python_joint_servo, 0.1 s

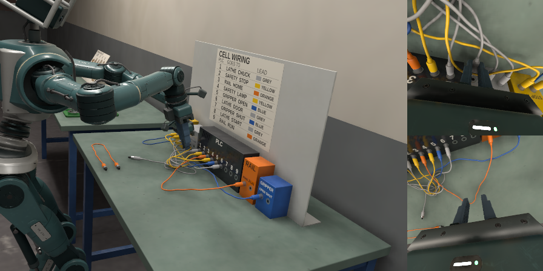R joints 104 81 -93 115 -94 84 35, 435 -381 202, 31 -1 -95, -1 -100 0, 28. L joints 87 -15 -113 36 92 -65 -125, 603 -82 45, 29 0 -96, 1 100 1, 14. Torso joints 412. Base. Camera -94 -1411 572, 48 83 -29, 88 -47 11
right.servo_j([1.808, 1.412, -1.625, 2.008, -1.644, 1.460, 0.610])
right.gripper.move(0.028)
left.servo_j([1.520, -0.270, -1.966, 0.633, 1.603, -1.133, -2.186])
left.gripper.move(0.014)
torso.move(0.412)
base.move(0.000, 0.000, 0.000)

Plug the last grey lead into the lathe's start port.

right.servo_j([1.805, 1.409, -1.626, 2.004, -1.644, 1.457, 0.609])
left.servo_j([1.536, -0.250, -1.995, 0.687, 1.594, -1.091, -2.145])
left.gripper.move(0.000)
